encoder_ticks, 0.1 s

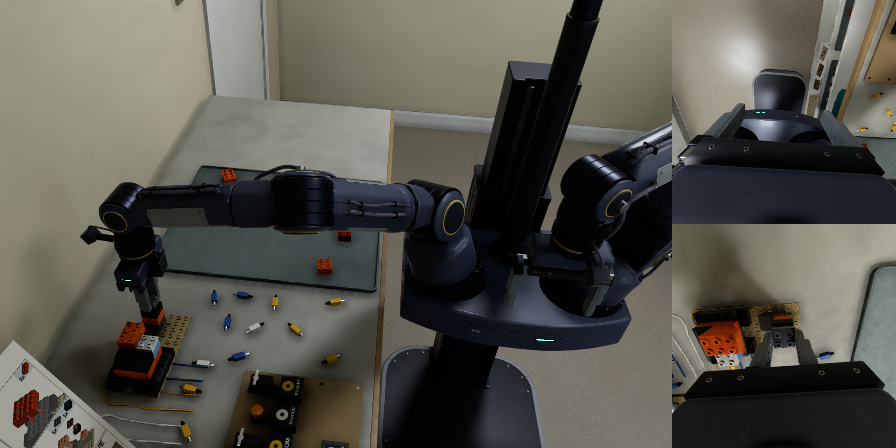R joints 37 50 -74 61 50 77 -5, 246 -727 87, 0 0 -100, -100 -1 0, 31. L joints -42 20 10 100 -16 77 58, 308 -21 264, 0 0 -100, 0 -100 0, 110. Torso joints 480. Base. Camera 945 -304 906, -77 -7 -64, -12 99 4
2464,2622,1205,2738,2614,2926,1990,31,1567,2273,2159,3184,1867,2928,2705,110,480,0,0,2048

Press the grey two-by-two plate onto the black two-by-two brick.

2468,2626,1207,2735,2614,2926,1992,0,1567,2273,2159,3184,1867,2928,2705,110,480,0,0,2048
